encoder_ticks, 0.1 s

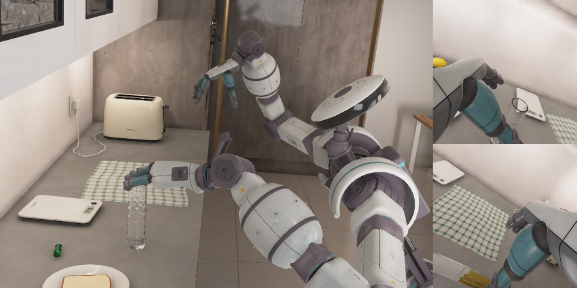R joints 116 67 -25 118 -96 115 -140, 571 -394 297, 0 0 -100, 100 0 0, 119, tips 21 -13 152, 30 130 154, 6 130 155. L joints 71 78 -10 127 73 -52 86, 693 300 220, 38 -75 -55, -92 -38 -12, 119, tips 21 14 152, 30 -130 154, 6 -130 154. Torso joints 280. Camera 523 1632 726, 2 -96 -28, -100 -4 7
3367,2811,1763,3394,955,3357,456,119,21,-13,152,30,130,154,6,130,155,2860,2933,1932,3492,2882,1461,3029,119,21,14,152,30,-130,154,6,-130,154,280

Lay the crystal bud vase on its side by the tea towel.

3373,2808,1762,3392,955,3362,455,119,21,-13,152,30,130,154,6,130,155,2735,2968,2005,3507,2845,1558,3105,119,21,14,152,30,-130,154,6,-130,154,277
